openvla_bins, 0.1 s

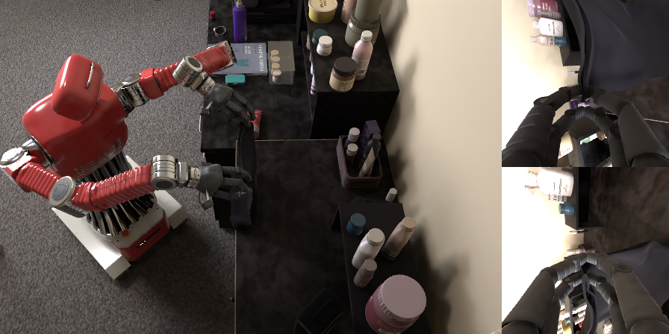R -14 54 1215, 88 17 45, -46 55 70, 0, tips 18 -3 147, 18 7 148, -18 7 148, -18 -10 148. L -9 -145 1348, 77 61 16, -41 30 86, 1, tips 19 7 147, 18 -11 147, -18 -5 147, -18 4 147. Camera 1300, 0 -56 -83

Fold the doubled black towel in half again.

128 128 128 128 128 128 1 128 128 128 128 128 128 128 128 128 128 128 128 128 128 128 128 128 128 0 128 128 128 128 128 128 128 128 128 128 128 128
